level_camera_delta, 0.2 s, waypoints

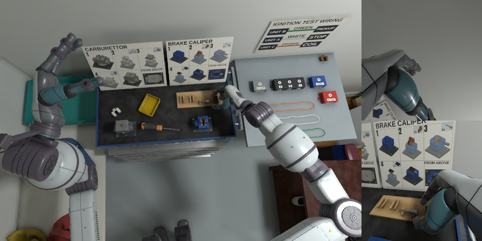R 164 1023 367, -60 80 2, -1 -3 100, 19, tips 22 30 153, 23 86 154, 9 54 93. L -225 467 264, 80 -17 57, 56 -14 -82, 119, tips 21 14 152, 30 -130 154, 6 -130 154. Base. Camera 1077, 0 97 25, 100 0 0

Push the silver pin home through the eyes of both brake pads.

R502502504497505503500t500500500i500500500m500500500 L500500500t500500500m500500500 B500500500
